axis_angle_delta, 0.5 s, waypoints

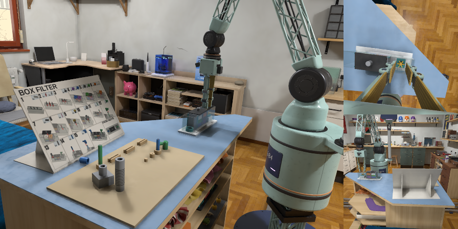R 362 -360 115, 1 -1 -100, -61 -79 0, 38. Base. Camera 751 1014 465, -14 -95 -29, -99 13 6

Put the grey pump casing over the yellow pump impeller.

position: 5.9 7.6 3.3; rotation: 0.21 0.01 -0.98 2.2
base: 0.0 0.0 0.0
